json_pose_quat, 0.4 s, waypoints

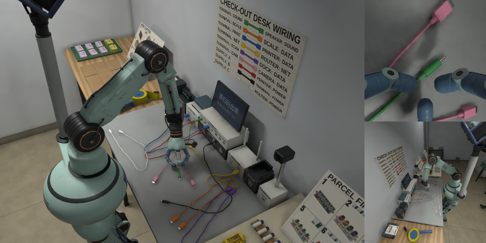R 361 -49 31, -18 -47 -86, -96 -9 25, 24, tips 0 -20 133, 17 10 132, -17 10 133. Base. Camera -78 -919 1112, 36 68 -63, 88 -47 0
{"arm": {"position": [0.361, -0.049, 0.031], "rotation": [0.246, 0.732, -0.629, 0.087], "gripper": 0.024, "thumb": [0.000, -0.020, 0.133], "index": [0.017, 0.010, 0.132], "middle": [-0.017, 0.010, 0.133]}, "base": [0.000, 0.000, 0.000]}

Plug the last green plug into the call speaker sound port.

{"arm": {"position": [0.355, -0.064, 0.007], "rotation": [0.246, 0.737, -0.624, 0.086], "middle": [-0.018, 0.010, 0.133]}}
